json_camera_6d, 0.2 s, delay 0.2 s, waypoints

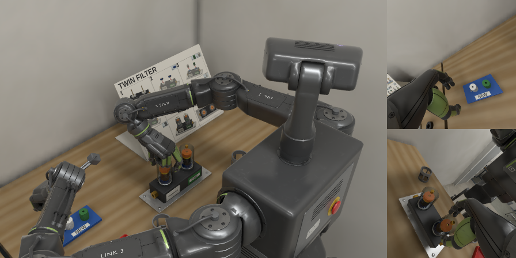R -91 111 1316, 0 78 62, 95 19 -23, 56, tips 15 11 124, 24 82 125, 7 82 126, -10 40 66, -21 38 59. L -371 222 1151, 0 78 62, 84 35 -43, 47, tips 15 -16 124, 24 -78 125, 6 -77 125, -10 -40 66, -22 -39 60. Base. Camera 1862, 1 -78 -62
{"right": {"position": [-0.091, 0.111, 1.316], "rotation": [0.298, -0.594, 0.747, 0.954, 0.188, -0.232], "gripper": 0.056, "thumb": [0.015, 0.011, 0.124], "index": [0.024, 0.082, 0.125], "middle": [0.007, 0.082, 0.126], "ring": [-0.010, 0.040, 0.066], "little": [-0.021, 0.038, 0.059]}, "left": {"position": [-0.371, 0.222, 1.151], "rotation": [0.550, -0.519, 0.654, 0.835, 0.346, -0.428], "gripper": 0.047, "thumb": [0.015, -0.016, 0.124], "index": [0.024, -0.078, 0.125], "middle": [0.006, -0.077, 0.125], "ring": [-0.010, -0.040, 0.066], "little": [-0.022, -0.039, 0.060]}, "base": [0.000, 0.000, 0.000]}

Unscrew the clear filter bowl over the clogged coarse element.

{"right": {"position": [-0.091, 0.110, 1.317], "rotation": [0.701, -0.440, 0.561, 0.713, 0.440, -0.546], "gripper": 0.056, "thumb": [0.015, 0.011, 0.124], "index": [0.024, 0.082, 0.125], "middle": [0.007, 0.082, 0.126], "ring": [-0.010, 0.040, 0.065], "little": [-0.021, 0.039, 0.058]}, "left": {"position": [-0.371, 0.222, 1.150], "rotation": [0.550, -0.519, 0.654, 0.835, 0.346, -0.427], "gripper": 0.047, "thumb": [0.015, -0.016, 0.124], "index": [0.024, -0.078, 0.125], "middle": [0.006, -0.077, 0.125], "ring": [-0.010, -0.040, 0.067], "little": [-0.021, -0.039, 0.059]}, "base": [0.000, 0.000, 0.000]}
